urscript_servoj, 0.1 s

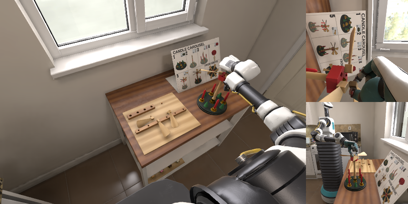R joints 1 62 75 26 -27 -15, 465 -731 1055, 22 -72 -66, 97 20 11, 1, tips 16 35 124, 17 57 125, 7 45 63, -10 43 56, -22 42 51. Torso joints 461. Base. Head -28 49. Camera 60 -44 1560, 58 -31 -75, -47 -88 0
servoj([0.0135, 1.0775, 1.3073, 0.4474, -0.4650, -0.2659])
rq_move(252)
set_thumb([0.016, 0.035, 0.124])
set_index([0.017, 0.057, 0.125])
set_middle([0.007, 0.045, 0.063])
set_ring([-0.010, 0.043, 0.056])
set_little([-0.022, 0.042, 0.051])
set_torso([0.461])
set_base([0.000, 0.000, 0.0000])
set_head([-0.4865, 0.8499])

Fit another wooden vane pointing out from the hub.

servoj([0.0312, 1.0669, 1.2909, 0.4981, -0.4637, -0.3070])
rq_move(255)
set_thumb([0.017, 0.045, 0.121])
set_index([0.018, 0.048, 0.122])
set_ring([-0.010, 0.042, 0.056])
set_base([0.000, 0.000, -0.0004])
